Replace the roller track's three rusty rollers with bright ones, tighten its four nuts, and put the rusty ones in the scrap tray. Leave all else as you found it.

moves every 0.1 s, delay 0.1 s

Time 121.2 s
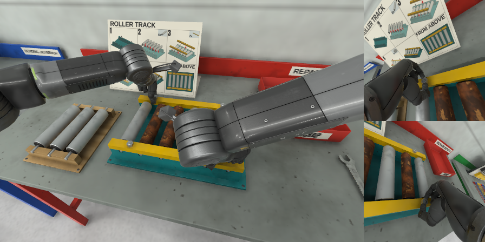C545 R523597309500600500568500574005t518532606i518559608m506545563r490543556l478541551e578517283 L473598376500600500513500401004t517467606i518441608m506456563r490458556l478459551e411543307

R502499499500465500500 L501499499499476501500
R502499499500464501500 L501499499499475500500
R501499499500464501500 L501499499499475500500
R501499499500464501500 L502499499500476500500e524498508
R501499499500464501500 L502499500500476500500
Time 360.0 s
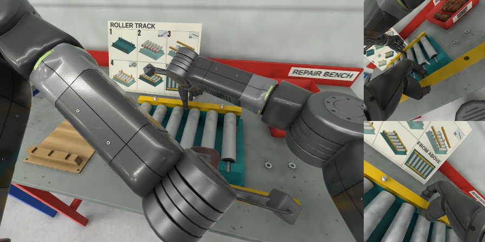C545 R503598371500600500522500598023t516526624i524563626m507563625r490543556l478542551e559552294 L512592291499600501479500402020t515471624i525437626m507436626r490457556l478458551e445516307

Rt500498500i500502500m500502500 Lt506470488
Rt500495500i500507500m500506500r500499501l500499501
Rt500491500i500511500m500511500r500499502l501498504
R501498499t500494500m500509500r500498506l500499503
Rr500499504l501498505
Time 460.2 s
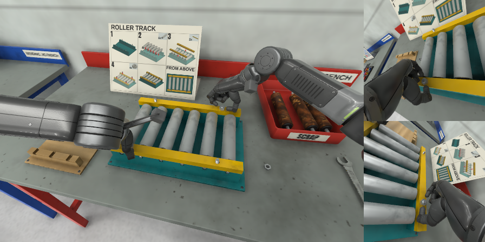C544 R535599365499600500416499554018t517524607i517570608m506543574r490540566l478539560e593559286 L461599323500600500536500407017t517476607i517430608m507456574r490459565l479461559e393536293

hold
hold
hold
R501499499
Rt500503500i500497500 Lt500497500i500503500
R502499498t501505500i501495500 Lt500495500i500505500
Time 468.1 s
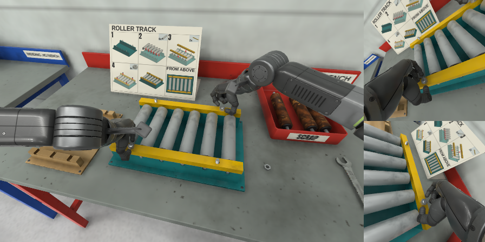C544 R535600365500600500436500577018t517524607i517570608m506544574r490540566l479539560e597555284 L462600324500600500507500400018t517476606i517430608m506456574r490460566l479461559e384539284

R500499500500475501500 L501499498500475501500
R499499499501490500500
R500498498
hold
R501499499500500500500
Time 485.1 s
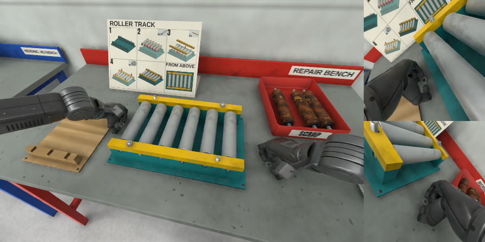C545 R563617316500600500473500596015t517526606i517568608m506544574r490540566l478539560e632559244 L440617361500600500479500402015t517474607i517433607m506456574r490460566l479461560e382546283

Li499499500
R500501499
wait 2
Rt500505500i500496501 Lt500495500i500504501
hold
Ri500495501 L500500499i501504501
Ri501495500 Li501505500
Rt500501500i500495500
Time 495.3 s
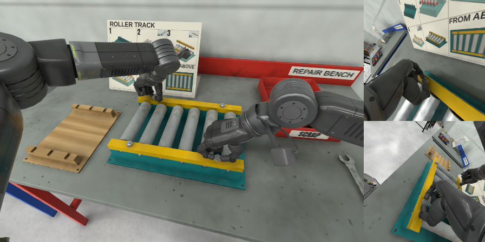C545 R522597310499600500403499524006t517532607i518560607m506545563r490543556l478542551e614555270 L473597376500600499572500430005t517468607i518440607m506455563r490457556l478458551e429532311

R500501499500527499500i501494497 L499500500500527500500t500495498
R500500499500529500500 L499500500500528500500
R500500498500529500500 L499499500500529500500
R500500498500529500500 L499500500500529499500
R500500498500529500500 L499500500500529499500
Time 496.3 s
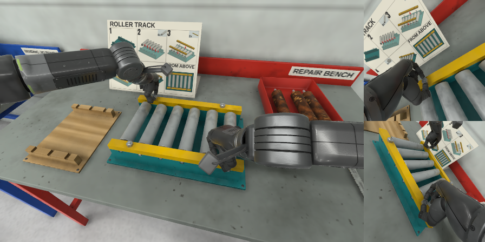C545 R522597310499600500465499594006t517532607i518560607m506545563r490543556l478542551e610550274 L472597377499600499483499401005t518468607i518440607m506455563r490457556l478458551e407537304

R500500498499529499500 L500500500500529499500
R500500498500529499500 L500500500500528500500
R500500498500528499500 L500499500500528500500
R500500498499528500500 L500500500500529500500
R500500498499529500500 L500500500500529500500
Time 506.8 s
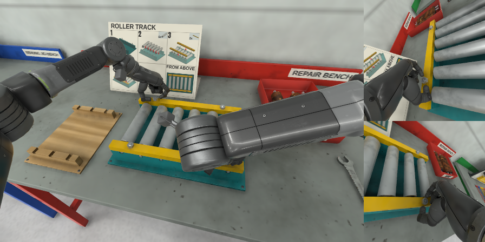C544 R523599310500600500568500573017t517525606i517570607m507544568r490540559l479540553e582531287 L473599379500600501404500471017t517475607i517430608m507457567r490460558l478460553e411551308

R501499499500495500500m500500505r500500503l500499505 L501498498500495500500m500499505r500499505l501501505
R501499500500480500500r500500502 L500499498499480500500r500501505
R502498500500466501500r500500502l501500504 L498499498499466500500m500500502l501500504
R502498499500461501500r500500502e536499484 L498498497500460500500r500500502
R502499499501461500500r500500502 L500498497501460500500m500500501r500500501l500500501e490479492
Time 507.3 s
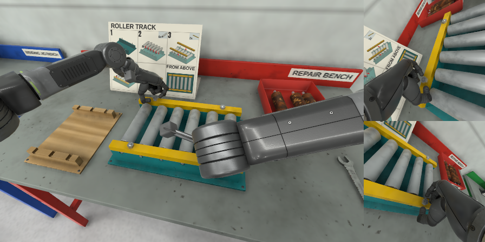C545 R523599310500600499540501591018t517524606i517570608m507543574r490540564l479539559e588531285 L472599378499600500419499442018t517476607i517430608m507457573r490460565l479461559e407549305

R501499500501461500500 L501499498500461500500
R501498500500460501500r500500501 L501498498500461500500
R501499500500460501500e535508477 L501499498500460500500
R500498501500459501500 L500497499500458500500
R500498500500459501500 L500497499500458500500
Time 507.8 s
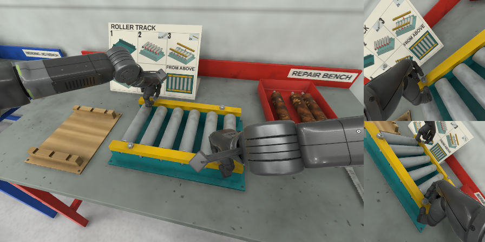C544 R523599310500600500470500595018t517524606i517570608m507543574r490540566l479539560e606534275 L472600378499600500477500403018t517476607i517430608m507457574r490460566l479461560e406540304

R500500499500459501500 L500500498500458500500e526493512
R501499500500461501500e513505489 L501499498500460500500
R500498501500463501500 L501499498500463501500
R499497501500464501500 L501497498500464501500
R499499500500464501500e501529506 L500499497499463500500e535500511
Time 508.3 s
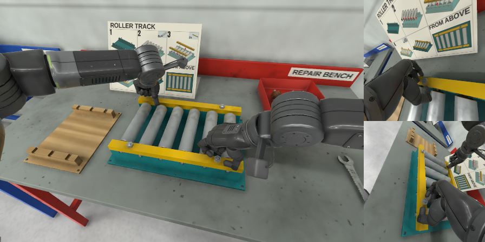C545 R523598310500600500415500553018t517524606i517570608m507543574r490540566l479539560e614535268 L473598376500600500546500411018t517476607i517430608m507457574r490460566l479461560e418535309

R499499499500470501500 L501499497499470500500
R500499499501484501500 L501499498500485500500
hold
hold
hold
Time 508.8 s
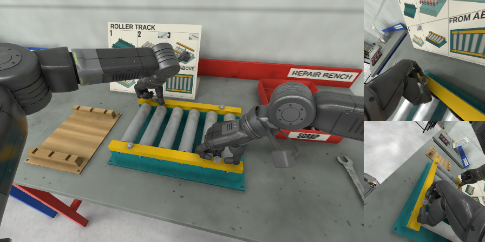C544 R523598310499600500402499522018t517524606i517570608m507543574r490540566l479539560e614544270 L473599376500600500573500431018t517476607i517430608m507457574r490460566l479461560e428536312

hold
hold
hold
R500500499 L500499500
Rt500503500i500497500 Lt500497500i500503500
Rt501505500i501495500 Lt501495500i501505500
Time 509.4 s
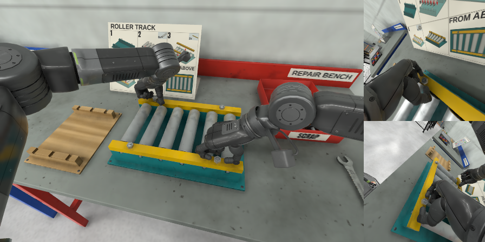C544 R523599310499600500402499522018t517524606i517570608m507543574r490540566l479539560e614544270 L473599376500600500573500431018t517476607i517430608m507457574r490460566l479461560e429536312

R500500499 Li501505500
Ri500495500 Li501505500
Ri500495500 L500499499t500498500i500505500
Rt500502500i501495500 Lt500498500i500505500
Rt500503500i500499500 Lt500497500i500505500
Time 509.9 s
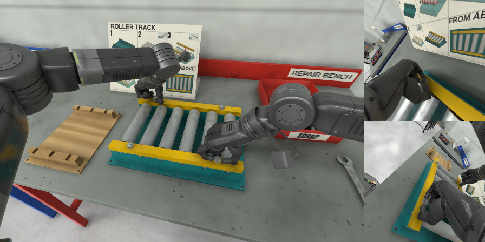C544 R523599310499600500402499522009t518529606i518563608m507543574r490540566l479539560e614545270 L473599376500600500573500431009t518471607i518438608m507457574r490460566l479461560e429536312

Rt500503500i500501500 L500499499500499500500t500497500i501505500
Rt500504500 Lt500500499i500501499
R501499499t500502500 Lt501497497i501503497m500500498r500500498l500500498
Rt500500499i500497499l500500499 Lt501495497i501505496m500500497r500500497
Rt500502498i501494498m500500498r500501498l500500498 Lm500500497r500500497l501500497
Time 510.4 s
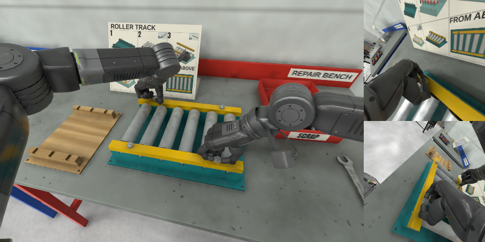C544 R523599310499600500402499522006t518533607i518563608m507543574r490540566l479539560e615545270 L473599376500600500573500432006t518469606i518440608m507456574r490460565l479461559e429536312

R500499499500502499500t500504498i501493497m500500497r500500497l500500497 L500498499500503500500t500495498i501507497m500500497r500500497
R500499499500513499500m500500497 L500498499500513500500i501507498m500500497r500500497l501499497
R501499499500525500500t501505498i501493497m500500497r500500497l501500497 L500498499500525500500m500500497r500500497
R501498498500531501500i501494498m500500497r500500497 L499498500500531500500m500500497r500500497l500500498e474498492
R501498498500532500500m500500497r500500497l501501498 L499499500500532500500m500500497r500499497l500500498
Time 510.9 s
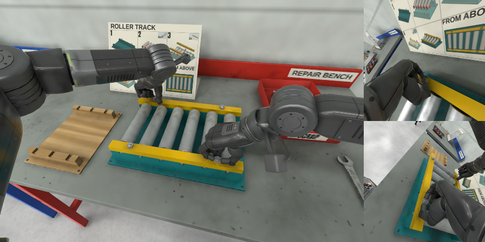C544 R523599310500600500408500539004t517534606i518561607m507543570r491540562l479539556e615542269 L473599376500600499560499420004t518468606i518441608m507456569r490460560l479460555e424536311

R501499498500532500500m500500497r500500497l500500498 L500499500500532500500
R501498498500532500500m500500497l500500498 L500498499501532500500m500500497r500499498l500499498
R501499498500532500500t500504498m500500497r499501497l500500498 L500499499501532500500e477504490
R501499498500533500500 L500499499500532499500
R501499497500533500500m500501498l500501499 L500499499500532499500i501507496m500499499r499499499l500499499
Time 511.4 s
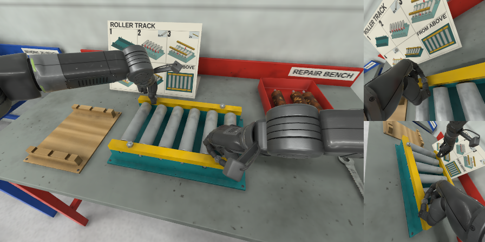C545 R523598310500600500439500580004t518534606i518561608m507544565r491540559l479540553e613536269 L473598376499600500511500401004t518467606i518440608m507456565r490459557l479460552e411536305

R501499497500533500500e477493517 L500500499500532500500
R501499497500532500500m500501499r500502499l500501499 L500499499500532500500
R501499497500532500500 L500499499500532500500
R501499497500532500500 L500499499500532499500
R501499498500532499500e469495517 L500499499500532499500
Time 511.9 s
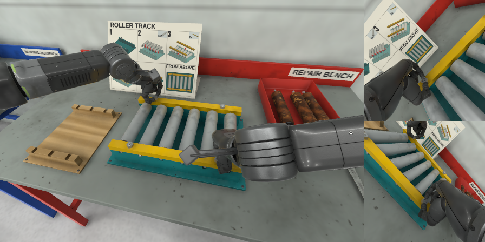C545 R523598310499600500499500600004t518534606i518561608m507545563r490542556l478541551e602533278 L472598377499600500450500413005t518467606i518440608m507455563r490458556l478459551e404541302

R501499498499532499500 L500499499500532500500
R501499498500532500500 L501500499500532500500
R501500497500533500500e472502513 L501500499499533500500
R500500497500530500500e473495510 L501499498499530500500
R500499498500519500500 L500499498500519500500
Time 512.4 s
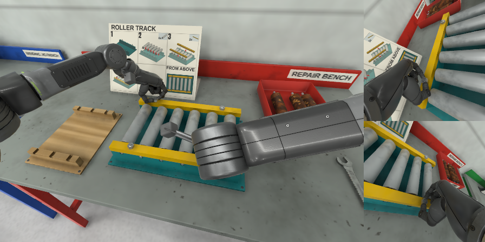C544 R523600310500600500555500584005t518533606i518561608m507545563r490542556l478541551e587534286 L473600379499600501411500455005t519467606i518440608m507455563r490458556l478459551e408550306

R501499498 Lt499497498r500499499
hold
L500499498499500500500
hold
hold
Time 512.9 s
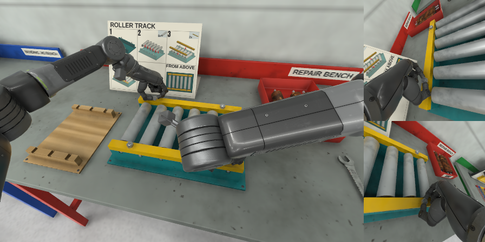C545 R523598309500600501568500573005t518533606i518560608m507545563r490542556l478541551e582531287 L473598378500600501404500471004t518467606i518440608m507455563r490457556l478458551e410551307

R501498498 L499498498
hold
L500497498
R501498498
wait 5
R501499499500500500500 L501498498500500500500t499497499i502509496
hold
hold
hold
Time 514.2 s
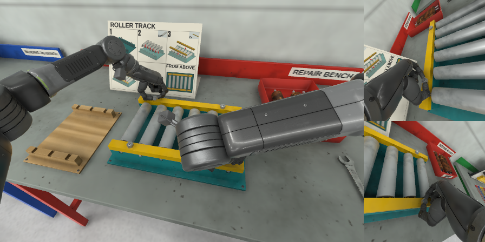C545 R523598309500600500568500573005t518533606i518560608m507545563r490542556l478541551e582531287 L473598378500600501404500472005t518467606i518440608m507455563r490457556l478458551e411551307

Rt500503499i501496498 Lt500498499i501505497
Rt500501500i500499500 Lt500499500i500501500
Rt500499500i500501500 Lt500501500i500499500
Rt500498500i500502500 Lt500502500i500499500
Rt500497500i500502499 Lt500503500i500499499
Rt500497501i500502500 Lt500503500i500498500
Rt499493501i499507500m500499503r500499502l500499501 Lt500507501i499492499m500501503r500501502l500501501
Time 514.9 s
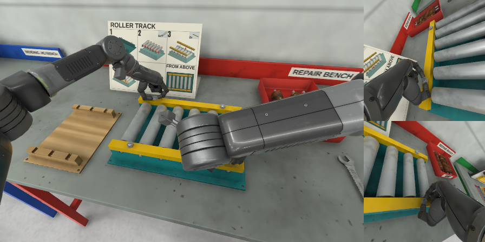C545 R523598310500600500568500573008t518531606i518563608m507545563r490542556l478541551e582531287 L473598378500600501404500471008t518470607i519438609m507455563r490457556l478458551e411551307

Rm500499507r500499504l500499503 Lt499505499m500500506r500501503l500501503
Rt499497499m500498507r500497505 Li499495499m500500506r500502507l501503504
Rm500500506r500499506l501499505 Li499499500m500500506r500501506l501501505
R500499499500494500500m500500504 L500498499500494500500m500501505
R501498499500478500500m499501503r500501503l500500503 L499498499500478500500r500500502l500500502
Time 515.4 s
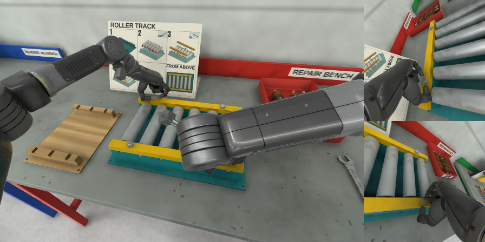C545 R523598310500600500568500573017t517524606i517570608m507543571r490540562l478540555e582531287 L473598378500600501404500471018t517476606i517430608m507456570r490460562l479461555e411551307

R502497499500465500500r500500502l500500502 L498498498500465500500t500500501r500500502l500500502
R502497499500461501500m500500501r500500502l500500502e536499483 L499497497500460500500m499500501r500500502e484481489
R501498500500461501500 L501497497500460500500r500500502l500500502
R501499501501460501500 L501498498500461500500
R501499500501460500500e537507478 L501499498500461500500
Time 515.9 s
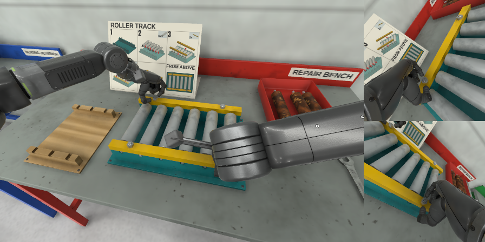C545 R523598310500600499519501598017t517524606i517570608m506544574r490540566l479539559e596531281 L472598378499600500434499425017t517476607i517430608m506457574r490460565l479461559e404544303

R501499500500460500500 L500499498500459500500
R500499500500459501500 L500498498500458500500
R500500500500459501500e526507480 L501499498500458500500
R500499500500459501500 L501499499500459500500
R500498500500461501500 L500499498500460500500e531493513
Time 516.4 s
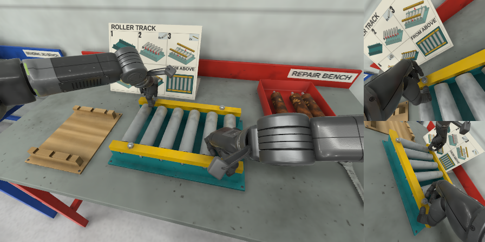C544 R523599310501600500448501585017t517524606i517570608m506543574r490540566l479539559e612536271 L473599377500600499501499400017t517476607i517430608m506457574r490460566l479461560e410538306

R499499500500462501500 L500499498500461501500
R499499500500463501500e504521502 L501498498500462501500
R499498500500463501500e501531507 L502499498499462500500
R500499499500473501500 L501499498499473500500
R499498500500487501500 L501498498500488500500
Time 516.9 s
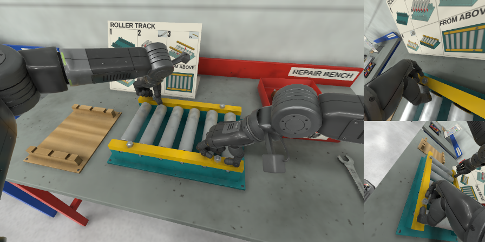C545 R523597310500600500406500533017t517525606i517570608m506543574r490540566l479539559e615542269 L473598376500600500565500424017t517476607i517430608m506457574r490460566l479461560e425535311

L499498498500497500500
R499499498
L500499499
hold
hold
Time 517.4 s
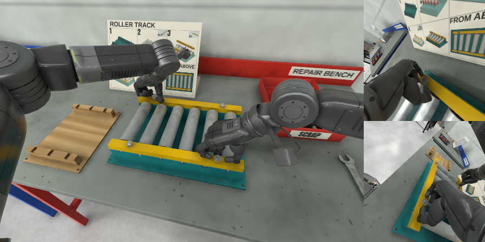C545 R523597309499600500403499522017t517525606i517570608m506543574r490540566l479539559e615544269 L473597376500600500573500432017t517476607i517430608m506457574r490460566l479461560e428536312

hold
R499500500 L500499498
Rt500503500i500497500 Lt500497500i500503500
R500500500t501505500i501495500 L500499499t501495500i501505500
Ri501495500 Li501505500
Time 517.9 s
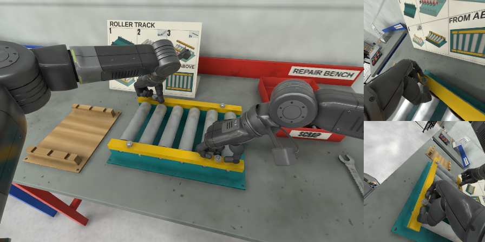C545 R523597310499600499403499523015t517526606i517568608m506543574r490540566l479539559e614545270 L473597375500600500573499431015t517474607i517432608m506457574r490460566l479461560e428536312

Ri500495500 Li501505500
Ri500495500 L500499499t500498500i500505500
Rt500501500i501495500 Li500505500
Rt500503500i500499499 Lt500498500i500505500
Rt500504500i500500499 Lt500497500i500500499
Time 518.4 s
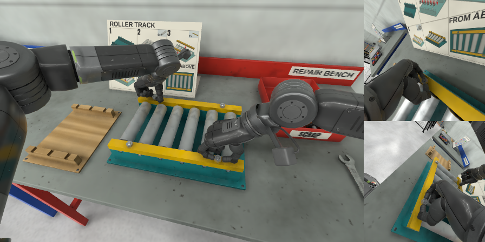C545 R523597310499600499403499523008t518530606i518561609m506543574r490540566l479539559e614545269 L473597375500600500573499431007t517470607i518439608m506457574r490460566l479461560e428536312

Rt500504500 Lt500496499i500499499
Rt500499499i500498499 Lt500499499i500503499
Rt500501498i501495498m500500499r500500499l500500499 Lt500498498i501507498m500500498r500500498l500500498
Rt500503498i501493497m500500497r500500497l500500497 Lt501496497i502509496m501500497r500500497l501500497
R500499499500502500500t500505498l501500497 L500499499500502500500i501507497m501500497r500500497e501497499
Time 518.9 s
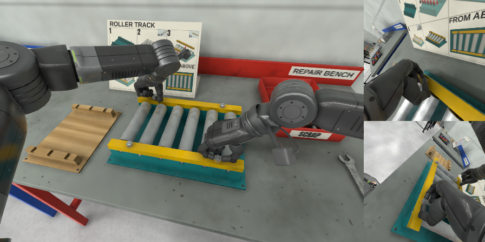C545 R523598310499600499403499523005t518532605i518561608m506543573r490541565l479539559e615545269 L473597375500600500573499431005t517468606i518440608m506457573r490460565l479461558e428536312

R501499499500513500500t500505498i501493497m500500497r500500497 L500499499500513500500t500494498i501507497m500500497r500500497l501499497
R501499498501525499500m500500497r500500497l501501498 L500499499500525500500m500500497r500500497
R501500498501531499500m500500497l500500498 L500500499500531500500m500500497r500500497l500500498
R501500498500532500500m500500497r500500497l500500498 L500500499500532500500m500500497r500500497l500500498
R501499498500532501500m500500497l500500498 L500500499500532500500e475501491
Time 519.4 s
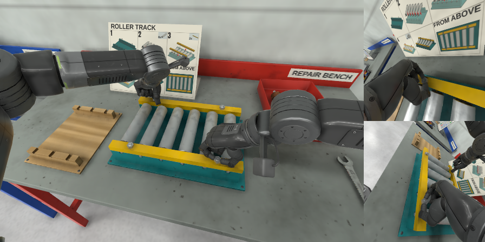C544 R523599311500600500413500550004t517533605i518560608m507543569r490540561l479540555e615540268 L473599376500600499550499413004t518468606i518440608m507457568r490460561l479460555e421536310

R501499498500532500500m500500497r500501497l500501498 L500499499500532500500m500500497r500499497l500499498
R501499498500532500500 L500499499500532500500
R500499498500532500500t501504499m500501498r500501498l500501498 L501499499500532500500
R500499498500532500500e481493515 L501500499501532500500m500499498r500499499l500499499e483506492
R501499498500533500500 L501500499500532499500
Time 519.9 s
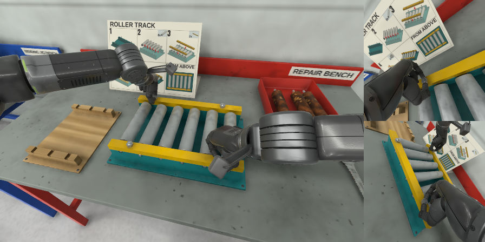C545 R523598310500600500460500592004t517533605i518560608m507544564r490541557l479541552e611537271 L472598377499600499488499401004t517467606i518440608m507457564r490459557l479459552e409537305

R501499498500532500500m500501499r499501499l500501499 L501500498500532499500
R500499498500532500500 L501500498500533500500m500499500r499499499
R500499498500532500500e470493518 L501500498500532500500
R500499498500532500500 L501499498500532500500
R500499498500532499500 L501499498500532500500
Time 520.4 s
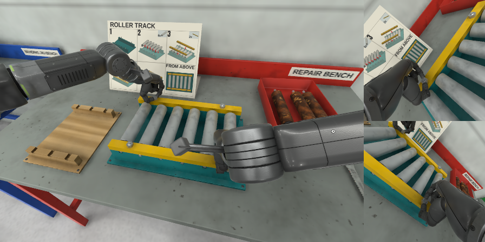C545 R523598310499600500517500599005t518533606i518560608m507545563r490542556l478542551e599534280 L472598377500600500436500423005t517467606i518440608m507455563r490458556l478458551e404542302

R500499498499532499500 L501500498500533500500
R500499497499532500500e471498512 L501500498500533500500
R500500498500530500500e472488508 L501500498500530500500
R500500498500520500500 L501500497500520500500e514506508
L500500497
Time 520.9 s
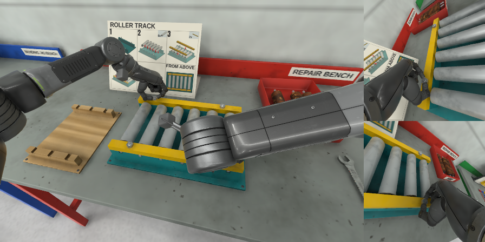C545 R523598309500600500566500575005t518533606i518560607m507545563r490542556l478542551e584531286 L473598378500600501405500468005t517467606i518440608m507455563r490458556l478458551e409550306

hold
hold
L500499498499500500500
hold
hold
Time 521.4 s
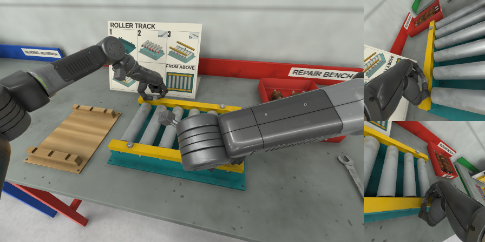C545 R523599310500600500568500573005t518533606i518560608m507545563r490542556l478542551e582530287 L473598378500600501404500471005t517467606i518440608m507455563r490458556l478458551e410550307

Ri501495498 Lt501497498i501506497
Rt500501499i500498499 Lt500499499i500502499
Rt500499500i500501500 Lt500501500i500499500
Rt500498500i500501500 Lt500502500i500499500
Rt500497501i500501500 Lt500503501i500499500
R501499499t500497500i500502500 Lt500503500i500498499
Rt499494501i499506500m500499502r500499501l500499501 Lt500506501i499494499m500501502r500501501l500501501
Rt500494501i499508500m500499505r500497503 Lt500506500i499492499m500501505r501503503l500502504
Rt499496500i499505500m500500506r500499506l501498505 Li499495500m500502507r500501506l500501503
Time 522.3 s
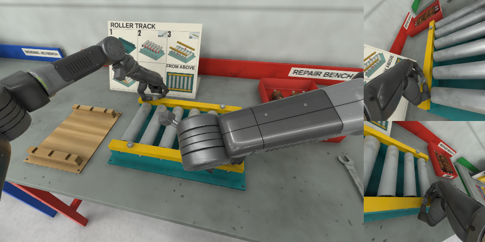C545 R523599310500600500568500573012t517528606i518565608m507545563r490542556l478542551e582530287 L473599378500600500404500471012t517472606i517435608m507455563r490458556l478459551e410551307

Rt500498500m500500506r500500505l501499504 Lm500501507r500501505l501501505
R501499499500497500500m500500505r500500503l501499506 L501499499500497500500m500500506
R501499500500484500500m500499504r500500502 L500499499500483501500r500500502l501501504
R501499500500469500500m500499503r500500502l500499503e525495489 L499498498500468501500r500500502l500500502
R502499500501461500500r500500502 L499498498500461500500r500500502l500500502
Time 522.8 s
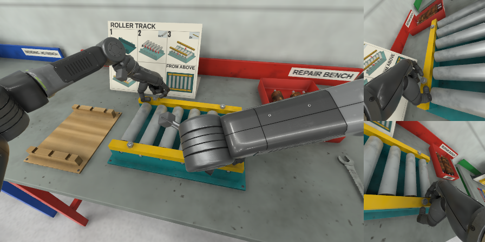C545 R523599310500600499561501579018t517524607i517570608m507544572r490540563l479540558e584530286 L473599378499600500407499462018t517476606i517430607m507457573r490460563l479461558e409550306

R501498499501460500500r500500502l500500501 L500498498501461499500r500500502
R501499500500460501500r500500502 L501499498500460500500r500500502e498478496
R501499500500461501500e536506479 L502498498500460500500
R501499500500460501500 L502498498500460500500
R501497500501460501500 L500497498500459500500
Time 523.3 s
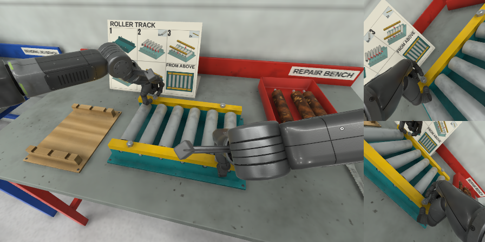C545 R523598310500600499494501600018t517524607i517570608m507543574r490540566l479539559e602530277 L472598377499600499454499411018t517476606i517430608m507457574r490460566l479461560e405539302

R501500500500460501500e526507480 L500500498500459500500
R500499501500459500500 L501498499501458500500
R500498501500460501500 L501498499500460500500
R500498500500463501500 L501497499500462500500e533494512
R499499500500464501500e505515500 L501499498499463500500
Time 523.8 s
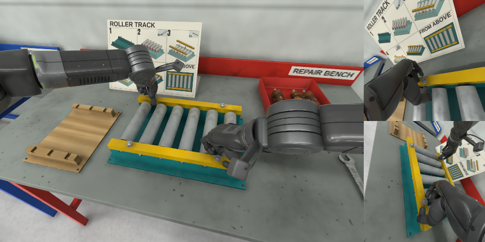C545 R523598310501600500434501575018t517524607i517570608m507543574r490540566l479539560e613533268 L473598376500600500518500402018t517476606i517430608m507457574r490460566l479461560e415534307

R499499500500464501500e503530506 L502499497500463500500e536498511
R500501499500468501500 L501501497499468501500
R500497500500480501500 L502496499500481501500
R499499498500493500500
hold
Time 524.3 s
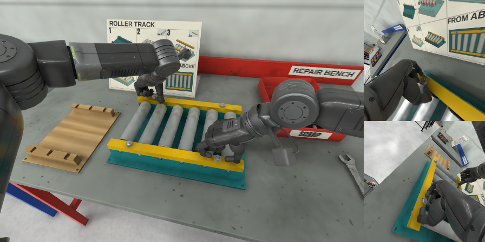C545 R523597310499600499403499523018t517524607i517570608m507543574r490540566l479539560e614543269 L473597375500600500573500431018t517476606i517430608m507457574r490460566l479461560e429533311

hold
R500499500
hold
hold
R500499499 L499499499
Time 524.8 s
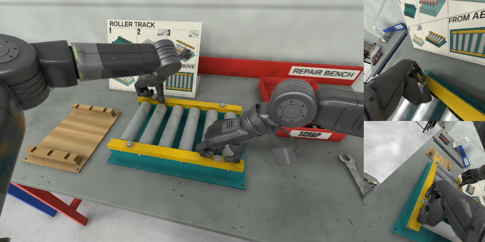C545 R523597310499600500402499522018t517524607i517570608m507543574r490540566l479539560e614543270 L474597375500600500573500432018t517476606i517430608m507457574r490460566l479461560e430533311

R500500499t500503500i500497500 L499500500t500497500i500503500
Rt501505500i501495500 Lt501495500i501505500
Ri501495500 Li501505500
Rt500503500i500495500 Li501505500
Ri501495500 Li500505500
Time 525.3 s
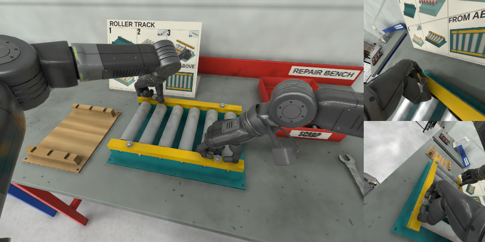C545 R523598310499600499402499522012t518528607i518565608m507543574r490540566l479539560e614543269 L473598376500600500573500432012t517472606i518434608m507457574r490460566l479461560e430533311

Rt500502500i501495500 Lt500498500i500505500
Rt500503500i500499500 Lt500497500i501505500
Rt500503500 Lt500496500i500499500
R501499499t500504500 Lt500496500i500499500
Rt500499499i500498499 Lt500500499i500503499
